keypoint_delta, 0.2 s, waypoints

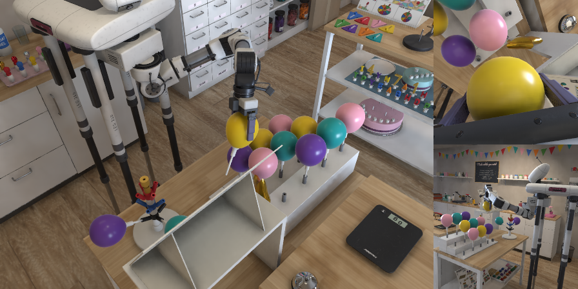R 44 820 904, -6 95 -31, 38 -27 -89, 106. Base. Camera 2004, -3 70 72, 100 5 0

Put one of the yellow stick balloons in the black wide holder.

R471541516463487480481498499 B500500500
